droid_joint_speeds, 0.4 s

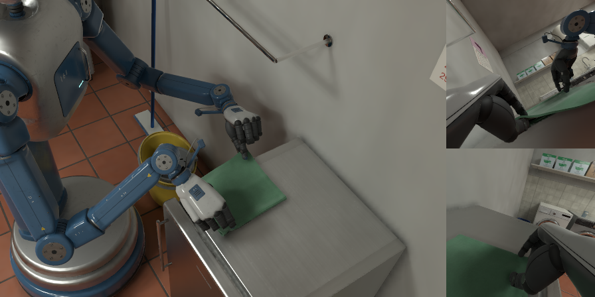R joints 17 19 -26 122 -15 -93 73, 725 -202 881, 40 14 -91, 70 -68 20, 26, tips 21 34 177, 22 99 178, 9 62 105, -14 57 94, -31 55 85. L joints 11 23 -16 100 104 -37 -67, 739 71 883, 44 -71 -55, -38 40 -83, 0, tips 20 -46 176, 25 -66 176, 9 -64 89, -14 -61 80, -32 -59 73. Torso joints 364. Camera 846 -1044 2176, -11 65 -75, 98 22 4

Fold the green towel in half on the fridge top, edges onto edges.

[0.00, 0.00, 0.00, 0.00, 0.00, 0.00, 0.00, 0.80, 0.000, 0.000, 0.000, 0.000, 0.000, 0.000, 0.000, 0.000, 0.000, 0.000, 0.000, 0.000, 0.000, 0.000, 0.000, 0.00, 0.00, 0.00, 0.00, 0.00, 0.00, 0.00, 1.00, 0.000, 0.000, 0.000, 0.000, 0.000, 0.000, 0.000, 0.000, 0.000, 0.000, 0.000, 0.000, 0.000, 0.000, 0.000, 0.000]
